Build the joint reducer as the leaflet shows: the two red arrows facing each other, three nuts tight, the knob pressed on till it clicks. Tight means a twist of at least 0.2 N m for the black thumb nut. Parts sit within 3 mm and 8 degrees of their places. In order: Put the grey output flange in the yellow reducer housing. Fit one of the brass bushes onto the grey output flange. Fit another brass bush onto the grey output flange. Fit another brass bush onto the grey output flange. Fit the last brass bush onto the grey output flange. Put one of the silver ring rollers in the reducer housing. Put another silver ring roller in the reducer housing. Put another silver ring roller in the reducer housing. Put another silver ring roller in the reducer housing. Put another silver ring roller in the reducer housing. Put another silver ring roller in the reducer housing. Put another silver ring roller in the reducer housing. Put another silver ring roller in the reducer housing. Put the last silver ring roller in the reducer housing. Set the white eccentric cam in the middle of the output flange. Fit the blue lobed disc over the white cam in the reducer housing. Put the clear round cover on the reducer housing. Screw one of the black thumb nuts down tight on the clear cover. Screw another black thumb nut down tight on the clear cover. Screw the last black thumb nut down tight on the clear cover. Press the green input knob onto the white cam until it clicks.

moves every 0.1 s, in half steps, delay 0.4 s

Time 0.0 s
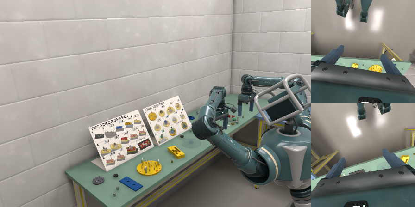C518 R632639610500600500420500439110e707599608 L574639546501600500420501440110e543600478

hold
R500494500 L500494500
R500480500e500482500 L500480500e500482500
R500464500e500464500 L500464500e500464500
R500456500e500456500 L500456500e500456500
R500456500e500458500 L500456500e500458500
R500464500e500460500 L500464500e500460500
R500480500e502472502 L500480500e498472500
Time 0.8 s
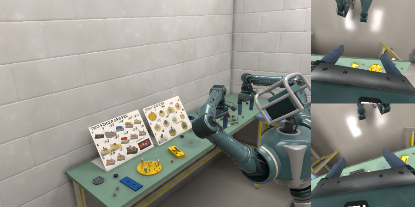C518 R632636610500600500420500439110e706598608 L574635546501600500420501440110e543599478

R500494500
hold
hold
hold
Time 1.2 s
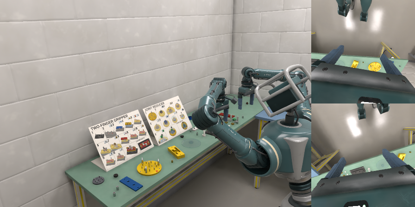C518 R632627610500600500421500439110e706588608 L574627546501600500420501440110e543589478

hold
B505501503
B515503508
B526506514
B535508520
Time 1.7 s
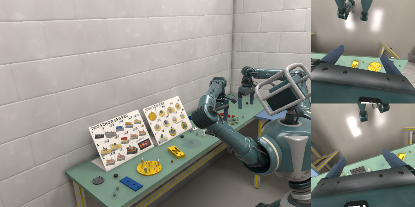C518 R632627610500600500420500439110e707587608 L574627546501600500420501440110e543588478

B543510524
B550512528
B556514531
B560515534
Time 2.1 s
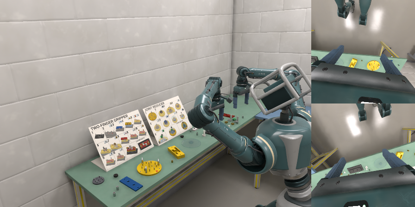C518 R623627614499600500422500437110e700587613 L567627549501600500422500438110e539588480

B562515535
B563515536
B562515535
B560515534
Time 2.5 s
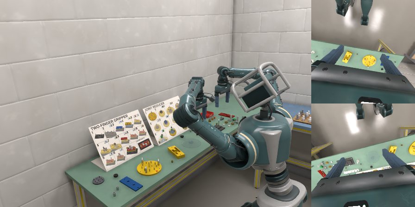C518 R595627626499600500428500430110e673587631 L545627555501600500428500431110e525588484

B556514532
B550512528
B542510524
B534508520
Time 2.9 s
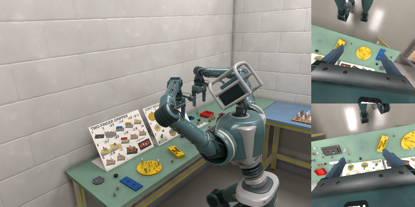C518 R560627637500600500437500423110e637587650 L517627561501600500436501424110e505588488

B525505514
B515503508
hold
hold
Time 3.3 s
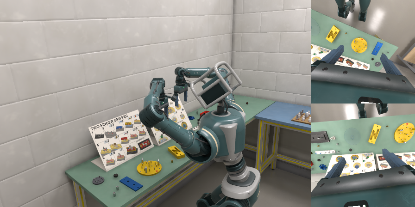C518 R532627642500600500443500418110e606587662 L496627563501600500442501418110e490588489

hold
hold
hold
hold
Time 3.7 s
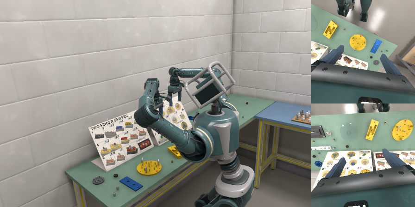C518 R525627643500600500445500416110e596587666 L491627563501600500444501417110e484588489

L498502500500502500462
L478514499500508500500
L456530496500514500500
L432546495498522500500
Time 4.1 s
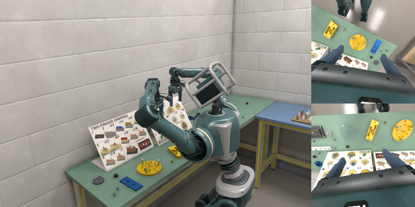C518 R525627643499600500445500416110e596587666 L491627563501600500444501417110e485588489

L414558493498530500500
L404564494500532500500e470546489
L402564492502532502500e476542491
L402564492500534502500e476542495
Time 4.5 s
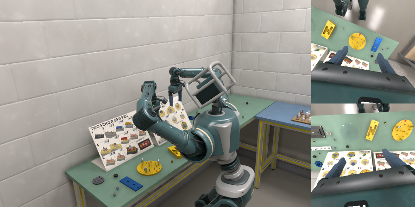C518 R525627643499600500445500416110e596587666 L484631563501600500437500422082e482591489

L402564494500534500500e476540503
L402566494500532500500
L402566492500532502500
L402564494502534502500
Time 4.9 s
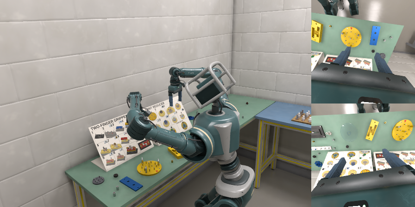C518 R525627643499600500445500416110e596587666 L463645561500600500420500440072e475601487

L402564494502534502500
L400564494500534502500e479528531
L402564494500532502500e479526539
L408562496502530502500e480530541
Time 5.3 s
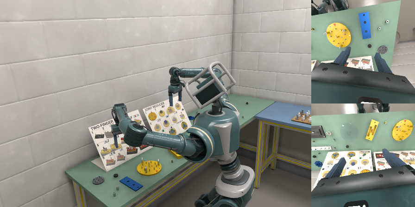C518 R525627643499600500445500416110e596587666 L441660559501600499407501462072e470610489

L414562495502528502500e482532543
L428562495500524502500
L442558498500520502500
L462546501502512502500
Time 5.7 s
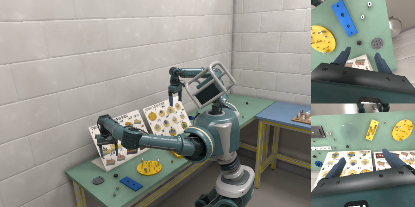C518 R525627643499600500445500416110e596587666 L420675557501600500401501487072e465617495

L482534501502506502500
L494516502
L498504502
hold
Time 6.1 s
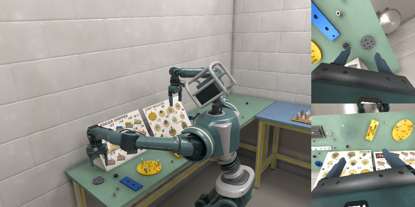C518 R525627643499600500445500416110e596587666 L405688556501600500400501504072e461625504

hold
hold
hold
hold
L490526500
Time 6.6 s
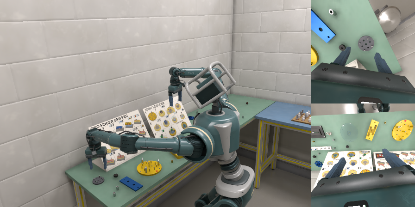C518 R525627643499600500445500416110e596587666 L404692556500600500400500506072e460627506

L480552499
L484564499
L492562500
L496550500e497518514
L498536500e498514508
L500518500e498508502
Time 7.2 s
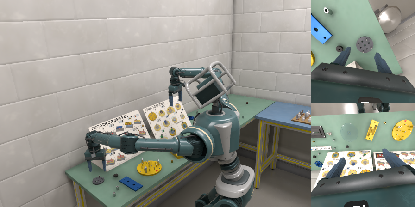C518 R525627643499600500445500416110e596587666 L402697556500600500400500506072e460631508

hold
hold
hold
L500500500500500500475
